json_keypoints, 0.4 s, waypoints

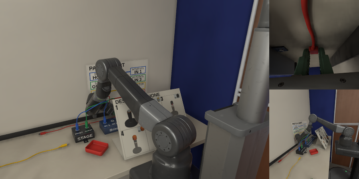R 715 -58 17, 3 -74 -67, 100 4 0, 17. Base. Camera -358 388 631, 83 -45 -34, -48 -88 1
{"arm": {"points": [711.7, 30.6, 97.1, 697.2, -59.0, 16.5, 733.8, -57.5, 16.6]}, "base": [0.0, 0.0, 0.000]}

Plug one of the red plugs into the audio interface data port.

{"arm": {"points": [712.5, 31.3, 96.6, 701.6, -58.5, 16.5, 730.2, -57.4, 16.4]}, "base": [0.1, 0.2, 0.000]}
